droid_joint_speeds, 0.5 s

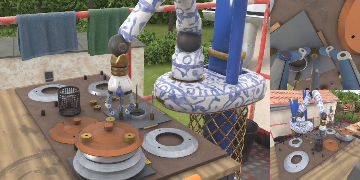R joints -42 31 -32 116 26 40 52, 452 113 847, -1 1 -100, 51 -86 -1, 26, tips 0 -21 147, 18 11 146, -19 11 147. Torso joints 494. Base. Camera 955 1092 1361, -46 -81 -36, -87 50 0

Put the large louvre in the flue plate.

[-0.13, -0.23, -0.15, -0.08, -0.21, 0.27, 0.17, 0.49, 0.000, -0.049, 0.000, 0.044, 0.024, 0.000, -0.042, 0.025, 0.000, 0.000, 0.000, 0.000, 0.000]
